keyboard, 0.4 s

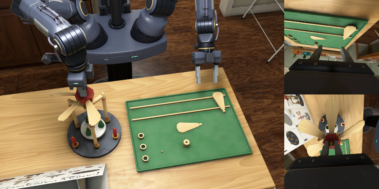R -189 785 599, 1 100 0, 0 0 100, 17. L 276 959 785, 6 72 -69, 99 6 15, 62. Base. Camera 1082, 0 80 60, 100 -1 0

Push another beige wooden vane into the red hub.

R> q7 x17 L> d51 f42 s4 q2 l3 x4
